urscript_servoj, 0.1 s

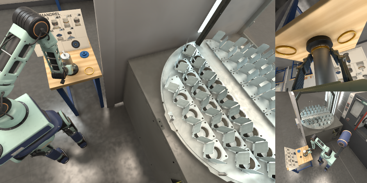R joints 78 53 4 133 -35 -48 -8, 274 -412 56, 58 -41 -71, 58 81 0, 73. Torso joints 440. Base. Camera -497 -198 1032, 24 -41 -88, -70 -70 14
servoj([1.3684, 0.9227, 0.0684, 2.3165, -0.6039, -0.8308, -0.1402])
rq_move(121)
set_torso([0.440])
set_base([0.000, 0.000, 0.0000])

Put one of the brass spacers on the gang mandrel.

servoj([1.3677, 0.9206, 0.0684, 2.3196, -0.6025, -0.8321, -0.1411])
rq_move(134)
set_base([0.000, 0.000, 0.0001])
